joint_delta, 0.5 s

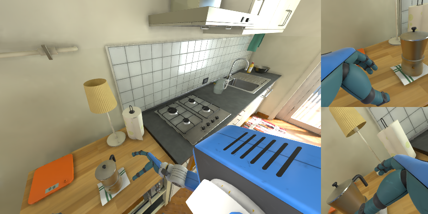R joints -27 34 -23 126 10 -6 92, 407 -114 159, 42 89 -20, 91 -42 0, 96, tips 15 -12 123, 21 105 124, 4 106 125. L joints -27 30 -1 141 42 -59 25, 367 188 153, 8 -50 -86, -100 0 -9, 60, tips 15 -9 125, 21 -84 126, 4 -84 125. Torso joints 804. Base. Head -38 36. Camera 120 -54 710, 64 -50 -59, -62 -79 0

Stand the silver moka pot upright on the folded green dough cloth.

done
